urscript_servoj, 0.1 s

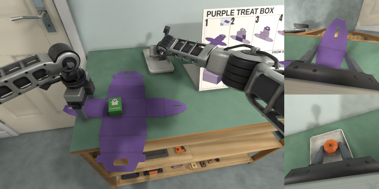R joints 73 19 -85 42 -137 38 50, 747 -217 20, 76 -7 -65, -8 -100 0, 45. L joints 68 32 -76 93 -108 93 139, 461 128 12, 0 0 -100, 99 -16 0, 89. Torso joints 372. Base. Head -10 48. Camera 117 -14 424, 66 -12 -74, -18 -98 0
servoj([1.2703, 0.3262, -1.4873, 0.7364, -2.3959, 0.6605, 0.8752]) # right
rq_move(150) # right
servoj([1.1844, 0.5604, -1.3227, 1.6304, -1.8928, 1.6234, 2.4315]) # left
rq_move(49) # left
set_torso([0.372])
set_base([0.000, 0.000, 0.0000])
set_head([-0.1827, 0.8378])

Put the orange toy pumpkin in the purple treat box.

servoj([1.2760, 0.3278, -1.4860, 0.7434, -2.3935, 0.6694, 0.8741]) # right
rq_move(180) # right
servoj([1.1819, 0.5602, -1.3248, 1.6289, -1.8951, 1.6198, 2.4309]) # left
rq_move(70) # left
set_base([0.000, 0.000, 0.0003])
